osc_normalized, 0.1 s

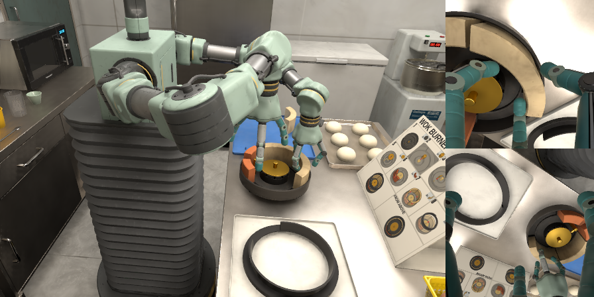R 389 -243 280, 0 0 -100, 0 100 0, 142, tips 0 -82 147, 71 41 147, -71 41 147. L 565 -30 104, 5 1 -100, 99 -13 5, 58, tips 0 37 146, 33 -18 147, -32 -19 147. Base. Camera 334 -914 688, -5 85 -53, 100 7 3

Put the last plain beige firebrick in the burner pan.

[0.000, 0.000, 0.000, 0.000, 0.000, 0.000, -1.00, 0.000, 0.000, 0.000, 0.000, 0.000, 0.000, 0.000, 0.000, 0.000, 0.006, 0.113, 0.035, 0.001, 0.005, 0.000, 0.21, 0.000, 0.000, 0.000, 0.000, 0.000, 0.000, 0.000, 0.000, 0.000, 0.000, 0.000, 0.000]
